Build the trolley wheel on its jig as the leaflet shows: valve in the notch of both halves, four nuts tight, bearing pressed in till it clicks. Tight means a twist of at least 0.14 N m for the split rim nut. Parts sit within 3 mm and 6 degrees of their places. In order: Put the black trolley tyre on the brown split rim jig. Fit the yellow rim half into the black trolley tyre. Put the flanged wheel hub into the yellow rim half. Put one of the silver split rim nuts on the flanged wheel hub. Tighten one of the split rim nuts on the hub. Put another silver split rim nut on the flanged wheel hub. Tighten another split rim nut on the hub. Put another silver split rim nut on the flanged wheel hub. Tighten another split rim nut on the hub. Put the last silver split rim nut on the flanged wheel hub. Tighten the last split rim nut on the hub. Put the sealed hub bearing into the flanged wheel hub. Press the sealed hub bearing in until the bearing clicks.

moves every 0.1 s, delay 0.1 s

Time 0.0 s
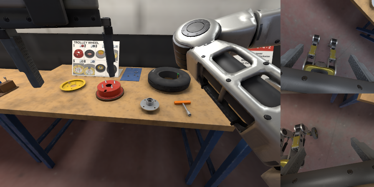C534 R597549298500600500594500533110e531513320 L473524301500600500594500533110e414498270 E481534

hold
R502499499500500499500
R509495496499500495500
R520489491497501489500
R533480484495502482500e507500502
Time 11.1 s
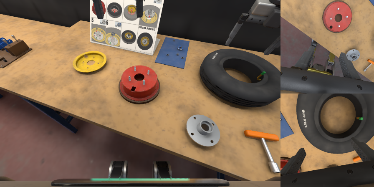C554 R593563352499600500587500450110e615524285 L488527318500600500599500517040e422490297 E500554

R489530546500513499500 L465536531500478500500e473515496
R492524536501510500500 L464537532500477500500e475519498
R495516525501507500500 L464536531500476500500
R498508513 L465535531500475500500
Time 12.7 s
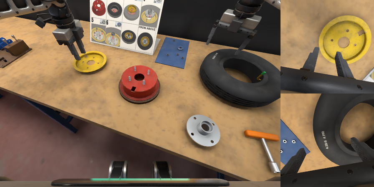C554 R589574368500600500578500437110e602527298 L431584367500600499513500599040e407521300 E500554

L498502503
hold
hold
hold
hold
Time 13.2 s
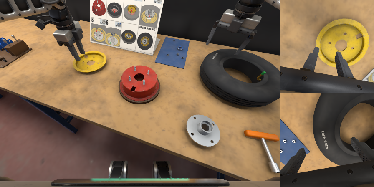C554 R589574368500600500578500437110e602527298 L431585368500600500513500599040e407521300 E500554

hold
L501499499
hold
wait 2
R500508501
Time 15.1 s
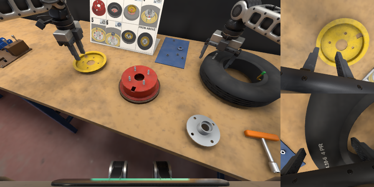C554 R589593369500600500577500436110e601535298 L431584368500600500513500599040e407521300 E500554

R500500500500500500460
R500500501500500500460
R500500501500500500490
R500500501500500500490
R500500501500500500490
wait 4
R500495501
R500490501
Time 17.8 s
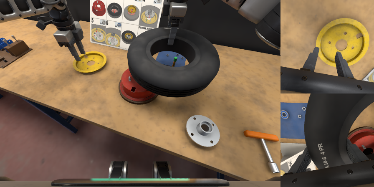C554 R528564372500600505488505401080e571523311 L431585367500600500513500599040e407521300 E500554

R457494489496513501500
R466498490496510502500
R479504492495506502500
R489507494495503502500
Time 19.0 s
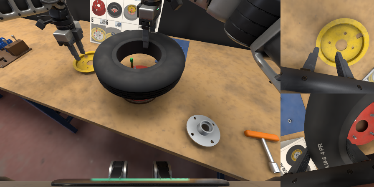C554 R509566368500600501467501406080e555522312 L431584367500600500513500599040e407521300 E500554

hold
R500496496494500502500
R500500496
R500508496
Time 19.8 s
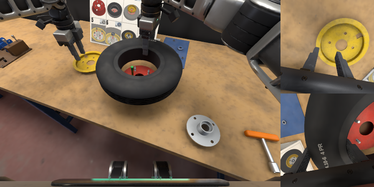C554 R509577367500600501467500406080e556528312 L431584367500600500513500599040e407521300 E500554

R500518497
R500517497
R500515499e509506500
R501510499e505504499 L500500500e499500501
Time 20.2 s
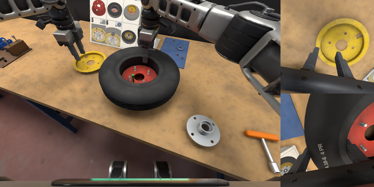C554 R509585367499600499467499405080e555532312 L431584368500600500513500599040e407521300 E500554

R500502499e500502500
Re498498500 Le501496501
hold
hold
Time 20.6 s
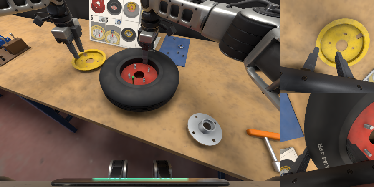C554 R509586367499600500468500405079e557531312 L431582368500600500513500599040e407519300 E500554

R501495499
hold
R501495499496500501509
hold
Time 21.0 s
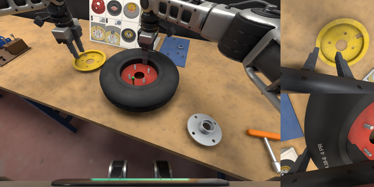C554 R509586367500600499468499405080e556531312 L431582368500600500513500599040e407518300 E500554

hold
R501496500497501501509
R501496500498501501509
R501497501499501501509
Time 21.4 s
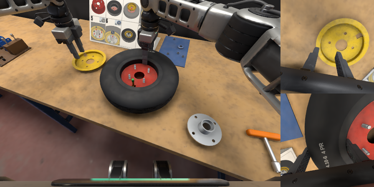C554 R509586367499600496468496405081e555531312 L431582368500600500513500599040e407518300 E500554

hold
R501497501500500500500
hold
hold
R501500501505501498515
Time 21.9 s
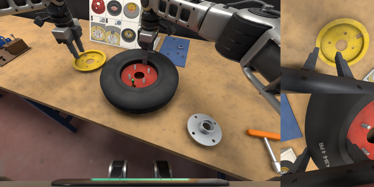C554 R509586367499600496468495405081e555531312 L431582368500600500513500599040e407518300 E500554

hold
hold
R501502500
R500498499
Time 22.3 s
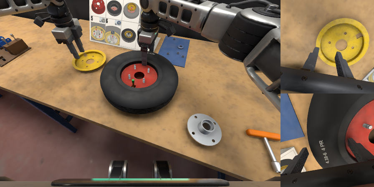C554 R509586367500600500467500406096e557531313 L431582368500600500513500599040e407518300 E500554

R500490500
R500480500
R500471500
R500469500
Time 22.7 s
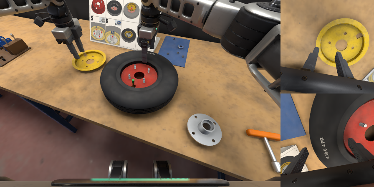C554 R509580367500600500467500406096e557529313 L431582368500600500513500599040e407518300 E500554

R500474500
R500484499
R500493500
hold
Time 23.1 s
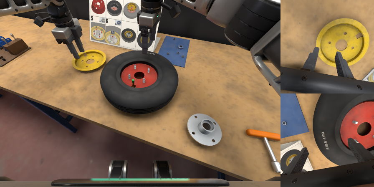C554 R509570367500600500467500406096e556524313 L431582368500600500513500599040e407518300 E500554

R500500500
hold
R505499498 L500503497
R515498494 L499510492
R528496489e537498497 L498519487
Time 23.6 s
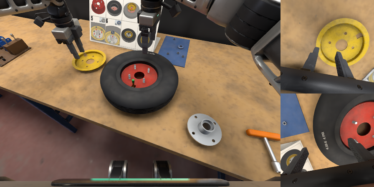C554 R511570366500600500467500406096e560524312 L431583367500600500513500599040e406519299 E500554

R540494484e550497493 L497527484
R549492481e556498488 L498530486
R553491479e556498483 L499527493
R555491477 L500523497
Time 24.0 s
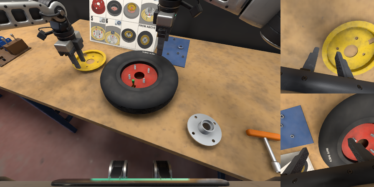C554 R529567360500600501467501406096e583523308 L430594361500600500513500599040e402523297 E500554

R555491477 L500517499
R556491477 L500511500
R556491477
R554491478
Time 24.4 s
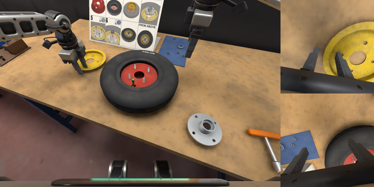C554 R553563350500600501467501406096e603523296 L430600361500600500513500599040e402525297 E500554

R550492480
R542493483e525497474
R531495487
R519497492
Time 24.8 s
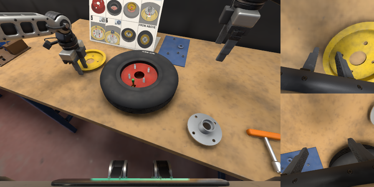C554 R572561342500600501467501406096e615523285 L430601361500600500513500599040e402526297 E500554

hold
hold
hold
L500500500500500500460
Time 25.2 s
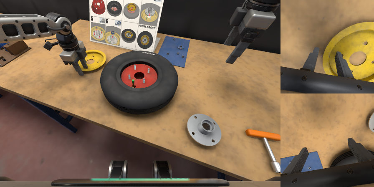C554 R576560341500600500467500406096e616523284 L430601361500600500513500599040e402526297 E500554

hold
hold
hold
hold
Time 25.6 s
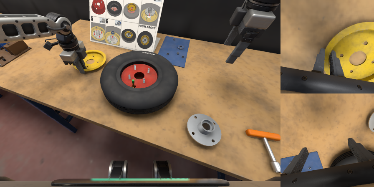C554 R576560341500600500467500406096e616523284 L430601361500600500513500599013e402526297 E500554

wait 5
L500494500
L500486500500499500500
L504474500500495500500
L509466499501491500500
L519458497501484500500
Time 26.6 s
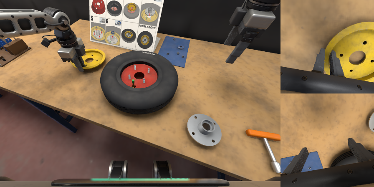C554 R576560341500600500467500406096e616523284 L431594360500600499508501600013e402522297 E500554

L528456494501477500500
R501500500 L538459492501473500500
L545465489501471500500
L551472488501470500500e520480507
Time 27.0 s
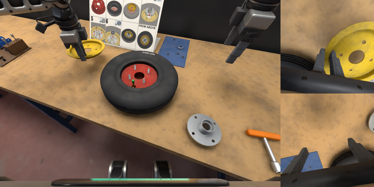C554 R576560341500600500467500406096e616523284 L444577358500600499473501596013e406513298 E500554

L554478489501469500500e526481509
L556485490501467500500e530486511
L557490491501465500500e534488512
L558493493501464500500e539490512
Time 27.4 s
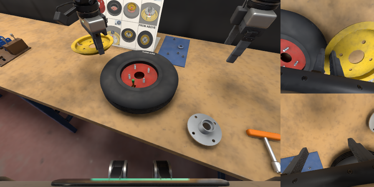C554 R576560341500600500467500406096e616523284 L465569353500600499436500577013e415507302 E500554

L558495495501463500500e543491510
L556496496501462500500
L553497497501461500500
L551497496501461501500
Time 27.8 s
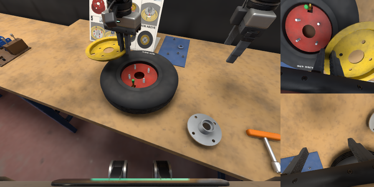C554 R576560341500600500467500406096e616523284 L492567351500600499403501525013e438503307 E500554

L549497495501462501500
L544500494501466501500
L537503494500472500500
L525508496500480500500
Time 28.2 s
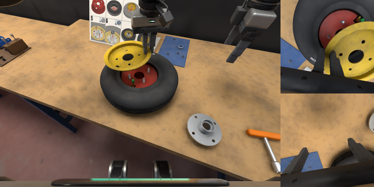C554 R576560341500600500467500406096e616523284 L510566349500600500403500477013e452503307 E500554

L513511498500487501500
L504508499500494501500
hold
L500499499500500501500
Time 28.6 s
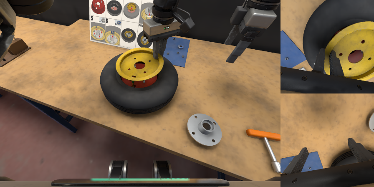C554 R576560341500600500467500406096e616523284 L518571348501600500410501456013e459506307 E500554

hold
hold
L498508499499500502500
L498517499498501504500
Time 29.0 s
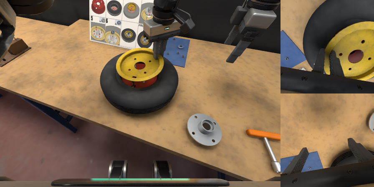C554 R576560341500600500467500406096e616523284 L518571348500600500410501456013e459506307 E500554

L499521499
L499519499
L499515500
L500511500
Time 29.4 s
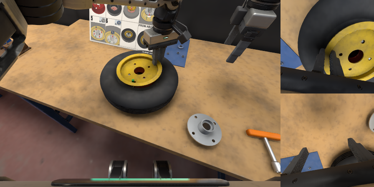C554 R576560341500600500467500406096e616523284 L517580348497600499410497457013e461511308 E500554

L500506499
hold
hold
hold
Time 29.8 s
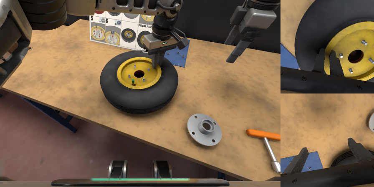C554 R576560341500600500467500406096e616523284 L517582348497600499410497457013e461512308 E500554

L500500500501499499514
L500500500501499499509
hold
hold
L500497500
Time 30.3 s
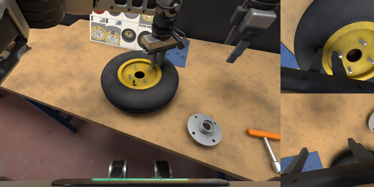C554 R576560341500600500467500406096e616523284 L517582348498600500410498457021e460511308 E500554

L500490500
L500480500
L500471500
L500469501
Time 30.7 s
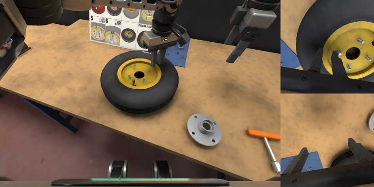C554 R576560341500600500467500406096e616523284 L517576348498600500410498456022e460508307 E500554

L500475500
L500484500
L500493500
hold
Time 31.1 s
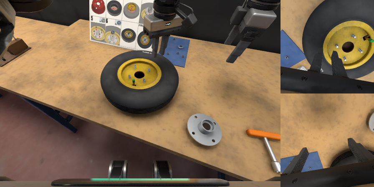C554 R576560341500600500467500406096e616523284 L517566348498600500410498456022e460504306 E500554

hold
hold
L506503491502513501540
L512505481505527502500
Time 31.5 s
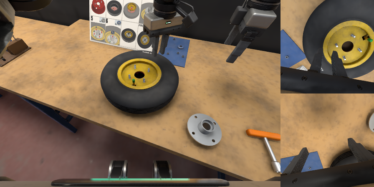C554 R576560341500600500467500406096e616523284 L518567346497600501407498463031e460504306 E500554

L516506474508538501500
L518507472509544500500e495488496
L519507472510547498500
L519507473509548497500
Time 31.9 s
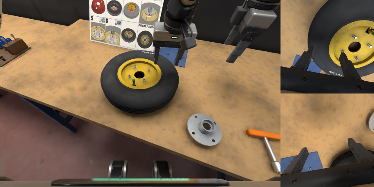C554 R576560341500600500467500406096e616523284 L526570335502599515403498524062e458499305 E500554

L519506474508548495500
L520507474507547494500
L519506473506547492500
L519506472505548491500
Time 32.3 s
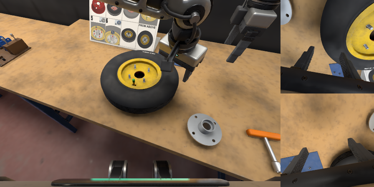C554 R576560341500600500467500406096e616523284 L534573324523596517442499582062e452502307 E500554

L519506471503548490500
L519506469501547490500
L518506468500547490500
L518506467499548490500
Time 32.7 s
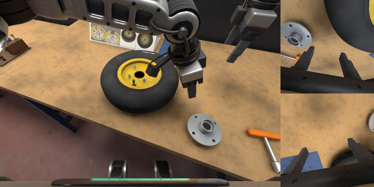C554 R576560341500600500467500406096e616523284 L542575312541591500500500600062e448510310 E500554

L518506464496548491500
L517507463495547491500
L514506466495540493500
L511505473496530495500
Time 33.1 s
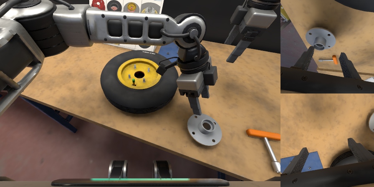C554 R576560341500600500467500406096e616523284 L549577297541584465564500577062e453527311 E500554

L507502484498517497500
L502501495499506499500
hold
hold
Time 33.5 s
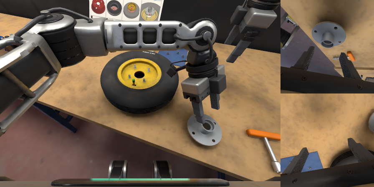C554 R576560341500600500467500406096e616523284 L551578291535582455579500561062e460533310 E500554

L503510496
L505520492
L507526490
L507527490
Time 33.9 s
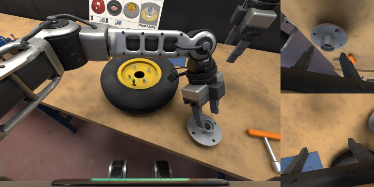C554 R576560341500600500467500406096e616523284 L553584289535582455579500561062e461535310 E500554

L507522491
L504516494
L502508497
hold
